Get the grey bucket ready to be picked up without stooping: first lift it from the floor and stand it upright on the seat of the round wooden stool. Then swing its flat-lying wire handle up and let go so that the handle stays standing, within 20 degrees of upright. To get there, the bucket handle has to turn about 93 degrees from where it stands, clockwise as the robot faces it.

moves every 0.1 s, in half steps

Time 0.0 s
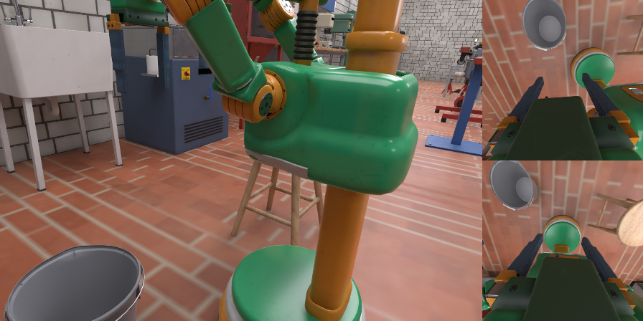C520 R485513441500600500556500583080e525478462 L459520383500600500556500583080e485483345

R503500500 L502500501
L500500500
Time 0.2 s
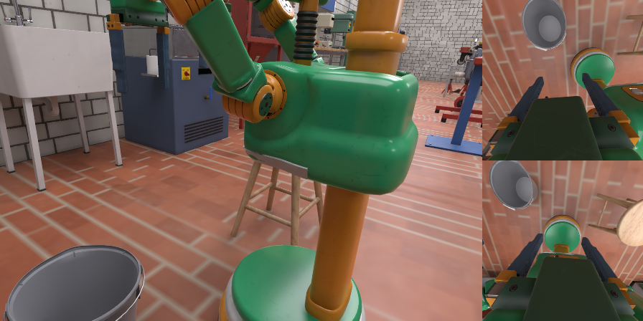C520 R485513441501600500556500583080e524478462 L459521383500600500556500583080e484483345

R502500501 L492506494502494501500
L478516485506488502500
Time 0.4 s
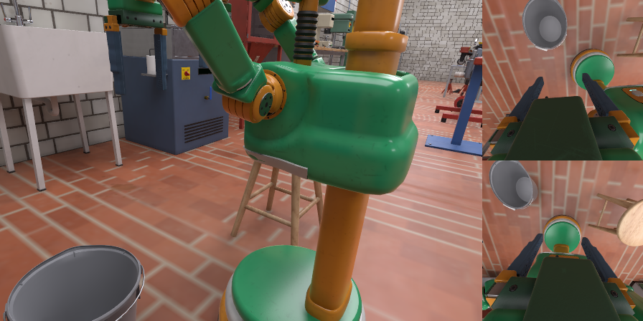C520 R485513441501600500556500583080e524478462 L458521383500600501555499584080e484484345

L462530477509480502500
L449546468510474500500
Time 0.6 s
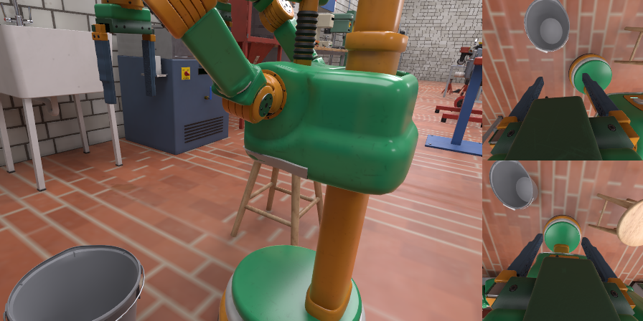C520 R485513441500600500556500583080e524478462 L454524380499600505549496587080e483487342

L441566461510470497500e482550471
L437588458507468498500
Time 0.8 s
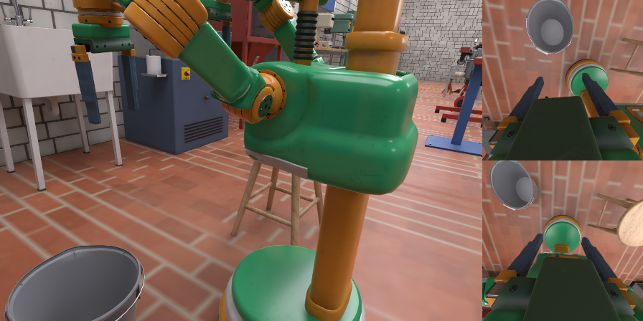C520 R485513441500600500556500583080e524478462 L445534375501600510536490593080e480493339

L439612457502468497500
L446634468499472494500
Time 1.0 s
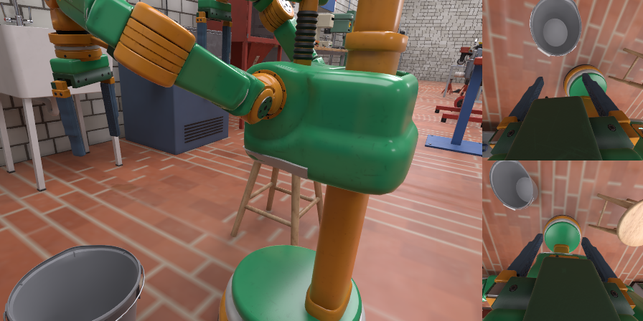C520 R485513441500600500556500583080e525478462 L439547371502599512525488596080e477501336

L456652481495478493500e467594494
L468664498491486493500
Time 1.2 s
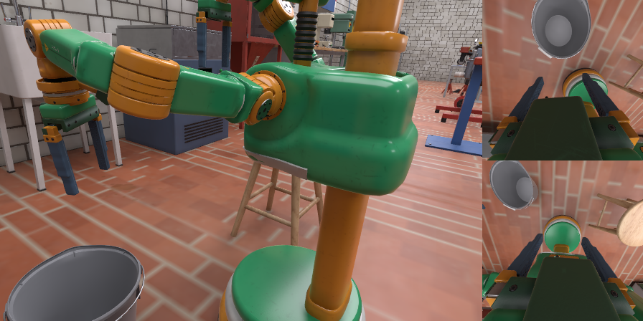C520 R485513441500600500556500583080e525478461 L434564369506599510518489598080e474511335

L480672515484494495500e461606520
L491668531478502498500e465598538
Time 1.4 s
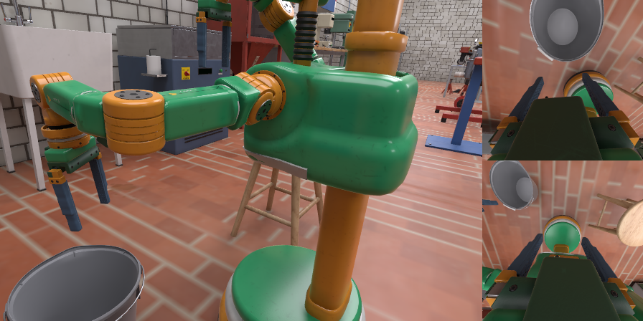C520 R485513441500600500556500583080e525478461 L433584371509600504516495599080e470524337

L496652550476510504500e466588552
L500634564477518510500
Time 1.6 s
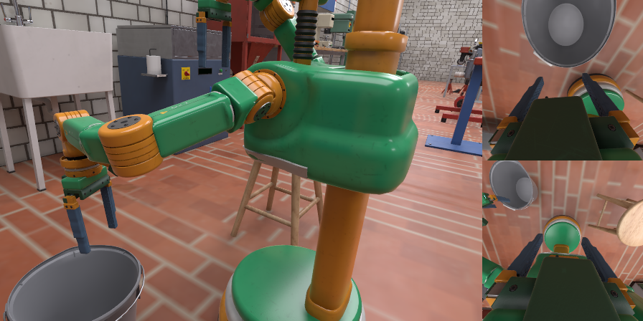C520 R485513441500600500556500583080e525477462 L433600377508600494521504598080e466534343

L501614577481528518500e477572568
L500592587484534523500
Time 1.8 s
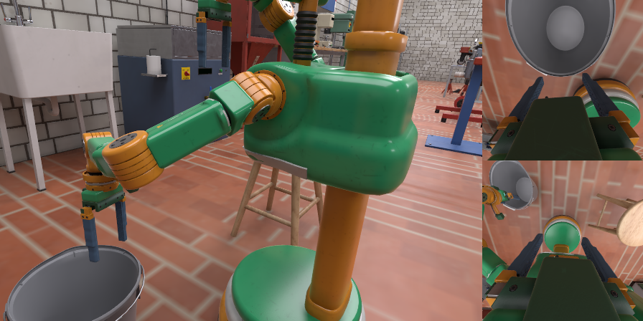C520 R485513441500600500556500583080e525477461 L433612385501599486531513594080e463542351

L500570594487538526500e486544573
L500550597493538528500
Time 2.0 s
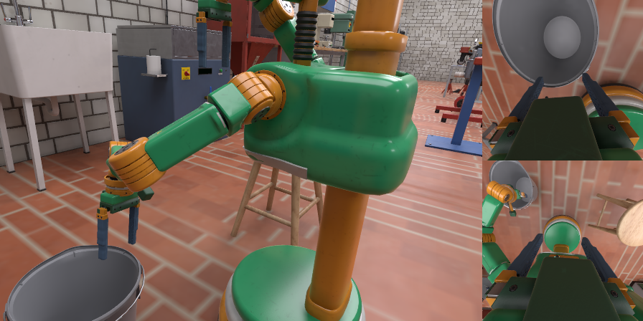C520 R485513441500600500556500583080e525478461 L433618393493598483540519590080e461547360

L498534593498536529500e494526562
L500520584501532524500
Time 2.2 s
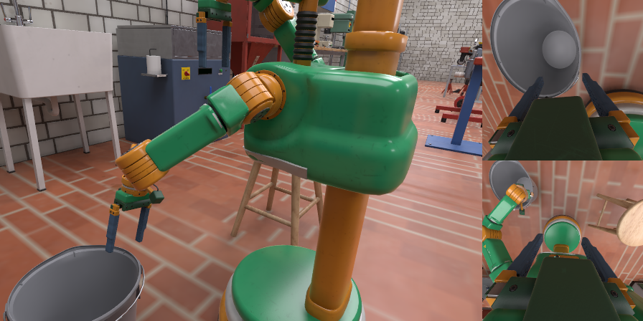C520 R485513441501600500556500583080e525478461 L433622403481596482549525583080e461551367

L500510568502526520500
L500506548502518514500e500506528
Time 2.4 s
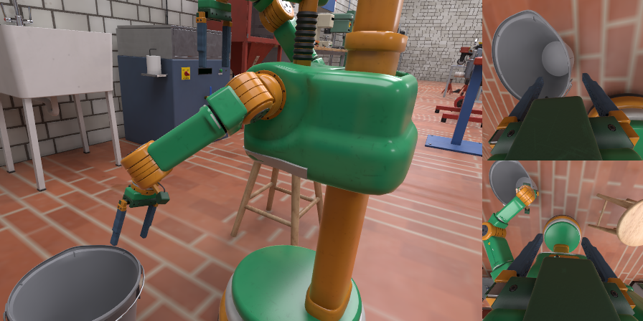C520 R485513441501600500556500583080e525478461 L433623412471594485556530577080e461552372

L500502526502510507500
hold
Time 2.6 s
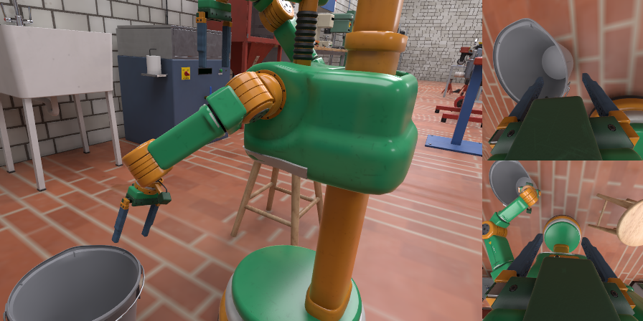C520 R485513441501600500556500583080e525477461 L433623414469594487558530576080e461552374

L503498502
L502498501502500501500
